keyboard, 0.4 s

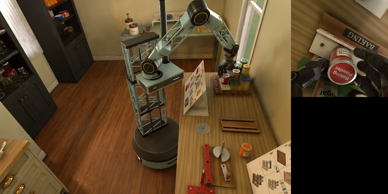R 578 955 1309, 2 100 3, -28 -2 96, 65, tips 0 -39 176, 30 37 178, 0 48 178, -30 39 178. Base. Camera 1084, -8 64 77, 99 12 0

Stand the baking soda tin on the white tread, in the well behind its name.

> a2 r73 s9 e4 x1
